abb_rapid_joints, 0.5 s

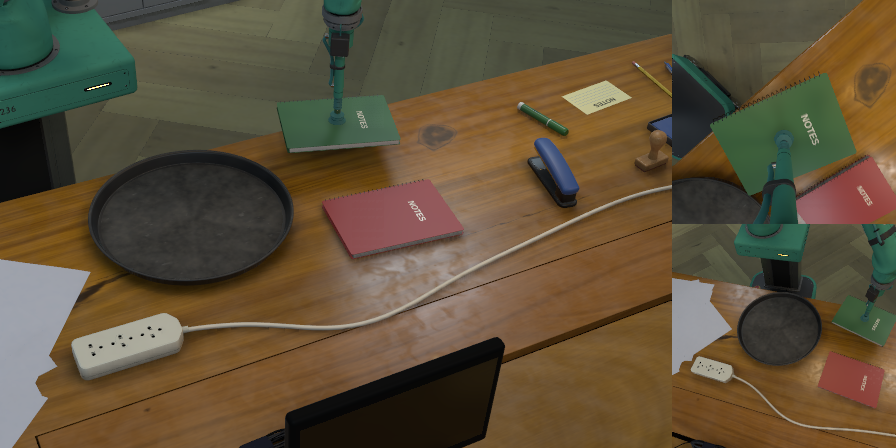R joints -53 36 14 81 -15 58 73, 422 488 65, 0 0 -100, 57 82 0, 0. Torso joints 530. Camera 1750 -346 1148, -64 41 -65, 51 86 4
MoveAbsJ [-53.4,35.7,14.0,81.1,-15.3,57.5,72.5], vmax, fine, tool0;
g_MoveTo 0.0;
Set_torso [529.9];

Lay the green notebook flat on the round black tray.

MoveAbsJ [-53.4,34.7,13.2,81.0,-16.1,60.1,71.7], vmax, fine, tool0;
